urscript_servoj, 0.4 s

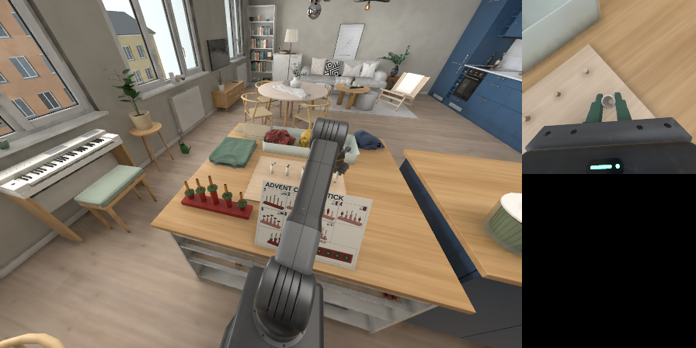R joints 8 67 57 -28 29 -133, 808 -221 90, 44 -30 -85, -57 -82 0, 21. Torso joints 544. Base. Head 15 40. Camera -85 21 755, 74 19 -65, 25 -97 0
servoj([0.1472, 1.1678, 0.9972, -0.4878, 0.5133, -2.3146])
rq_move(206)
set_torso([0.544])
set_base([0.000, 0.000, 0.0000])
set_head([0.2562, 0.6999])

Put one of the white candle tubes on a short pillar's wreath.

servoj([0.1474, 1.1572, 0.9944, -0.4774, 0.5265, -2.3277])
rq_move(226)
set_base([0.000, 0.000, -0.0003])
set_head([0.2532, 0.6995])
